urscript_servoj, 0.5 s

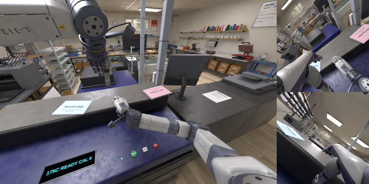R joints 50 34 -63 114 -6 -61 66, 629 -52 25, 64 15 -75, 73 17 66, 96, tips 15 -10 124, 21 103 125, 4 103 125, -13 103 122, -28 101 104. L joints 132 14 -95 89 -85 86 -105, 520 -30 287, 0 0 -100, -100 0 0, 96, tips 15 12 123, 21 -106 124, 4 -106 125, -13 -107 122, -28 -104 102. Torso joints 922. Base. Head -20 32. Camera 134 -31 447, 80 -29 -53, -34 -94 0
servoj([0.8722, 0.5869, -1.0912, 1.9883, -0.1101, -1.0571, 1.1456]) # right
rq_move(0) # right
set_thumb([0.015, -0.010, 0.124]) # right
set_index([0.021, 0.103, 0.125]) # right
set_middle([0.004, 0.103, 0.125]) # right
set_ring([-0.013, 0.103, 0.122]) # right
set_little([-0.028, 0.101, 0.104]) # right
servoj([2.3044, 0.2441, -1.6652, 1.5546, -1.4852, 1.4999, -1.8372]) # left
rq_move(0) # left
set_thumb([0.015, 0.012, 0.123]) # left
set_index([0.021, -0.106, 0.124]) # left
set_middle([0.004, -0.106, 0.125]) # left
set_ring([-0.013, -0.107, 0.122]) # left
set_little([-0.028, -0.104, 0.102]) # left
set_torso([0.922])
set_base([0.000, 0.000, 0.0000])
set_head([-0.3495, 0.5568])

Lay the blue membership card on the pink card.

servoj([1.0042, 0.3008, -1.1562, 1.7408, 0.0126, -1.1129, 1.0502]) # right
set_thumb([0.015, -0.012, 0.123]) # right
set_index([0.021, 0.106, 0.124]) # right
set_middle([0.004, 0.106, 0.125]) # right
set_ring([-0.013, 0.106, 0.122]) # right
set_little([-0.028, 0.104, 0.103]) # right
set_head([-0.3523, 0.5562])
